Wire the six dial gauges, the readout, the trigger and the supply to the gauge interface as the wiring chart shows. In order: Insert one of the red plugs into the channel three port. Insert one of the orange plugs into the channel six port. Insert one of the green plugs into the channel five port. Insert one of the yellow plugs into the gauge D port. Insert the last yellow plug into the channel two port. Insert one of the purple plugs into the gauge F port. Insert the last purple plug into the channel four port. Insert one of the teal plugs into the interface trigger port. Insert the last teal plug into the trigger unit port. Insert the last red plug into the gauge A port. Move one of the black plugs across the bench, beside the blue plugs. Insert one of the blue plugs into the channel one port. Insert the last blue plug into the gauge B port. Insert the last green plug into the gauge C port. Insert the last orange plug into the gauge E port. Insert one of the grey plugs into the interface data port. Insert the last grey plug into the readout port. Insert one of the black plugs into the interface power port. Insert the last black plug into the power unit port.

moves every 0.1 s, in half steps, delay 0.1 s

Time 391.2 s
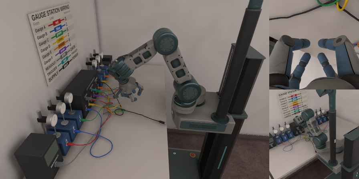C531 R502650480538585536498462593033t500474657i526500658m500526657r474500658e531557445

R553512458497574500500
R554512457498574499500
R553512458500572497500e524512509
R551512457499572494500
R553514455497570487500
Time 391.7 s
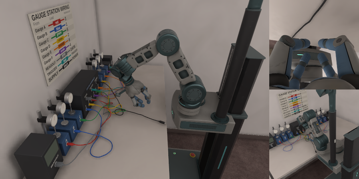C531 R516653468553584504555461574033t500474657i526500658m500526657r474500658e537559447

R553514455497568482500
R561520452495560478500
R570526447492552478500
R566532448489538478500
R551534457487526479500
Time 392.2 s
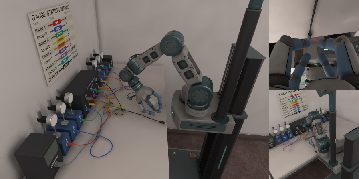C531 R532658455562574475576451544033t500474657i526500658m500526657r474500658e542561454

R530530473490516487500
R513520487
R505510497497502500500
hold
hold
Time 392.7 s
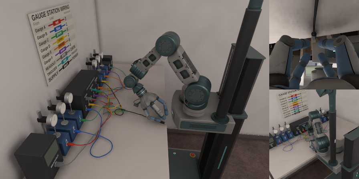C531 R537663450565567465575447540033t500474657i526500658m500526657r474500658e538563459

hold
R500510500t500503500i497500500m500498500r503500500
R500522500t500505498i492500497m500493497r507500497
R498530499498500499500t500501500i498500500m500499500r501500500
R498530499t500506498i490500496m500490496r510500496
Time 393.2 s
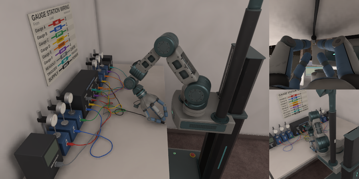C531 R537667450566567464575447540026t500477656i522500656m500522656r478500656e535566460

R500524500t500498501i502500501m500502501r498500501
R500514500t500504499i494500498m500494498r506500498
Rt500495502i505500502m500505502r495500502
Rt500494503i507500503
Rt500493503i508500503
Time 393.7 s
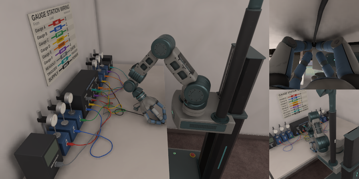C531 R537669450566566464575447540020t500481655i518500655m500520656r480500656e533567460

Rt500492504i509500504m500502501r498500501
Rt500493503i507500503m500495501r505500501
Rt500497501i502500501m500497499r503500499
Rt500502499i495500498m500492496r508500496
Rt500506497i488500494m500487492r513500492
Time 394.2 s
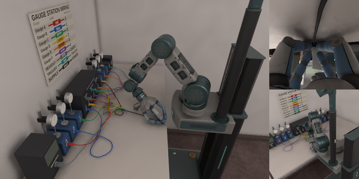C531 R537669450566566464575447540019t500481655i518500655m500519656r481500656e533567460

Rt500507496i486500493m500486492r514500492
Rt500507497m500491495r510500495
Rt500506498i488500494r505500498
Rm500496498r504500498
hold
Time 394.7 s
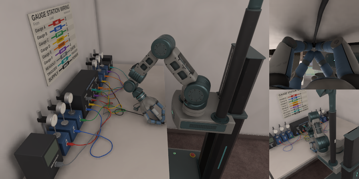C531 R537670450566567464575448540009t500482654i517500655m500511651r490500652e533567460

R502506501501500498500t500508496i485500492m500493496r507500496
R502504501t500511494i481500489m500489493r511500493
R500500500i480500489
R500490500m500489493r511500493
R502478501500498500500
R498468509500490500500t500506497i488500494m500496498r504500498
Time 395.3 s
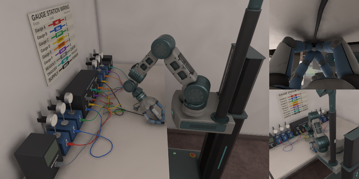C531 R537668450566566465575447540008t500483654i516500655m500510651r491500651e534566460

R493462521500480500500t500502500i494500498m500503502r497500502
R485466534500466500500t500503499i493500497m500501501r499500501e512504466
R483472543502452501500t500506497i488500494m500497498r503500498e488508451
R480478546502440501500t500509496i485500492m500493496r508500496e461496444
R477478553502432501500t500510495i483500490m500490494r510500494e450488451
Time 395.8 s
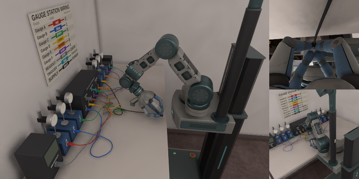C531 R535660459572568484562448560011t500481655i517500655m500511652r489500652e533564450

R477478559502428501500t500512494i481500489m500489494r511500493
R481478560502426504500i480500488m500489493r511500493
R480478559500426503500
R480478559500428503500
R479480566500430503500
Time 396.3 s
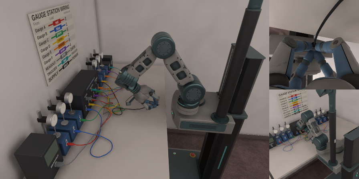C531 R529655473566570525521450584008t500482655i515500655m500510651r491500651e530560444

R481482573500430503500
R480484587502436501500
R480486603500442500500e534484518
R481486617500446500500
R483488624502448501500
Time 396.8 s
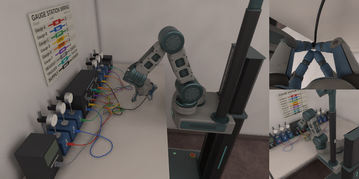C531 R522650499538572558468452581008t500482655i515500655m500510651r491500651e540553446

R482490628502448501500e530488536
R481490630502450501500e529496534
R483490627503454500500e521494538
R482494628504458501500e507494548
R480500631503462503500e497496557
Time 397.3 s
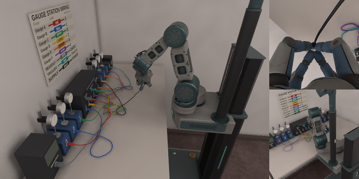C531 R516648532510572569436452560008t500482655i515500654m500510651r491500651e545551457

R482502631503466503500e489502566
R482504631504468501500
R481504630504468501500
R479506628503466503500
R479506628503466503500
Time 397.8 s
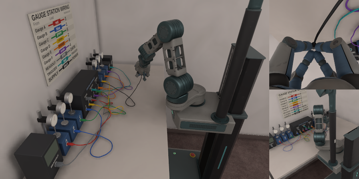C531 R510649567489570570421451537008t500482655i515500654m500510651r491500651e540553478

R472506628503462503500
R463510626502458504500
R456512622502452504500
R449514618503448503500
R444514617505446504500
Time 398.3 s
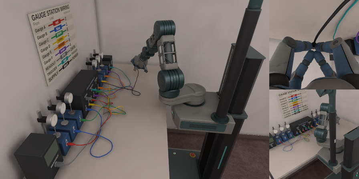C531 R500652599464569562414450506008t500482655i515500654m500510651r491500651e539561510

R443516616503444505500
R439516611504444501500
R434514599507444498500
R425512575515442494500
R417512556523442491500
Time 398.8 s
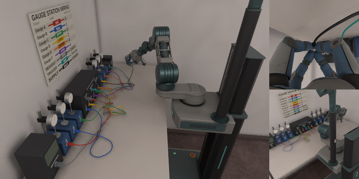C531 R482656626439568540421452461009t500482655i515500654m500510651r491500651e539579545

R414512538528446492500
R416512526528454492500
R428512518521468497500
R444512511511482499500
R464508506506492499500
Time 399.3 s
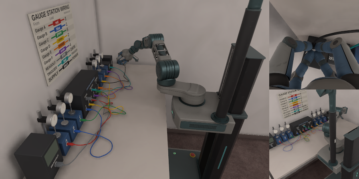C531 R461659634430567527442469425009t500482655i515500654m500510651r491500651e533592559

R479506503t500511494i483500490m500491495r509500494
R489502501502500501500t500506497i491500495m500498499r502500499
Rt500503499i496500498m500503502r497500502
Rr498500501
hold
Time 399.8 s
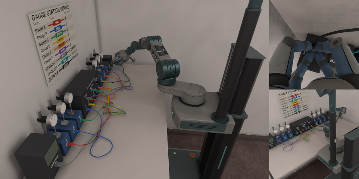C531 R457660635430566526443470423011t500481655i516500655m500511652r489500652e531594560

R500500500t500505498i493500497m500499499r501500499
R497500500500496500500
R496500499502492501500
R494502501500492503500
R494502501499494502500
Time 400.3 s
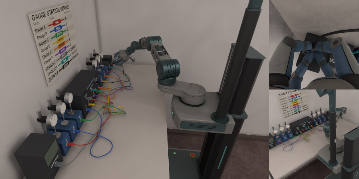C531 R456660635428565524447470421012t500481656i516500655m500512652r488500652e532595562

R493500499
R492500501500498500500
R490498500
R493500502
R496500502t500504499i495500498m500496499r504500499
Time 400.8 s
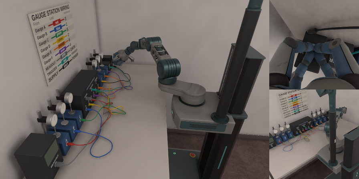C531 R454660635428566522448470420008t500485654i511500653m500512652r488500652e532596563

Rt500495503i507500504m500508505r492500505
Rt500497504i504500505m500500505r495500505
Rt500499503i503500504m500504504r496500504
Ri499500502m500499502r501500502
Rt500505500i497500500m500497500r503500500
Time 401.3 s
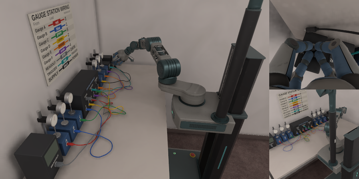C531 R453660635428566522448470420013t500483657i515500657m500515657r483500657e531597563

Rt500502499i497500499m500498499r502500499
Rt500508496i487500493m500487493r512500494
R501500498497500500500t500503499i496500498m500496498r504500498
R501502498496500502500t500507497i489500494m500489495r510500495
Rt500503499i494500497m500494498r505500498
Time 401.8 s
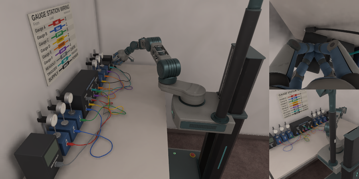C531 R454660635427566521448468420003t500488656i511500656m500511656r488500655e532597564

Rt500501500i498500499m500498500r501500500
Rt500499501i502500501m500502501r498500502
R500502500497500500500i499500500m500499500r501500500
R501506498489502504500i501500501m500501501r500500501
R503510497481504507500t500503499i496500498m500495498r504500498
R505514494473506511500t500501500i500500501m500500501r500500501
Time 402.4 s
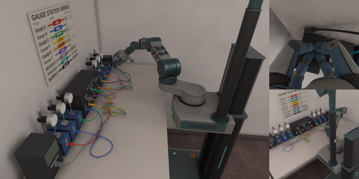C531 R454661634426565518448463423006t500487657i512500657m500513657r487500657e533599567

R504520493470506511500
R501526496475504511500
R497530497486502507500
R497530497495502503500
R497524497i500500499m500499499
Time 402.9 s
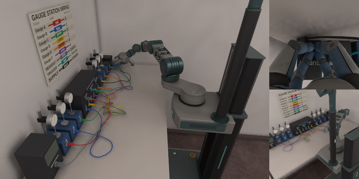C531 R454667633422562509449445434006t500487658i513500658m500513658r487500658e537605573

R503516500
R513512500t500498500
R526510500t500497501
R538506498
R547506497
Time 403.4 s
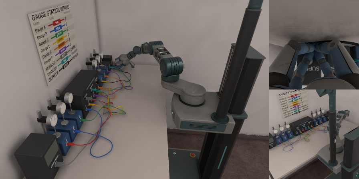C531 R456670632422561509449445434005t500489656i512500657m500513658r487500658e537606573

R547506497t500498502i500500501
R547504497
R544504497i501500501
R537506497t500497501
R524506496
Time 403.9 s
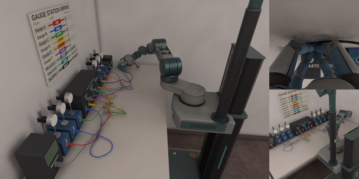C531 R467670632421561509449445434005t500488658i512500658m500513658r487500658e543602572

hold
R506506499
hold
hold
R502502501t500487501i511500500m500509500r492500499
